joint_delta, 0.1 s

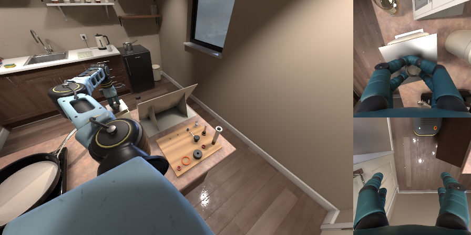R joints -31 147 32 94 -44 77 120, 484 -239 1285, 0 0 -100, 0 100 0, 112, tips 19 -66 131, 19 66 131, -19 66 131, -19 -66 131. L joints 93 115 -100 50 94 -84 18, 79 782 1099, -1 -1 -100, -11 -99 1, 0, tips 21 -1 124, 19 -7 128, -19 -12 129, -19 20 133. Torso joints 875. Base. Head 58 45. Camera 95 72 1578, 38 60 -71, 85 -53 0

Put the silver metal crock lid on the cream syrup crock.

L516461465433520487477500t498493496i500529479m500532479r500456472 B500500500 E499500
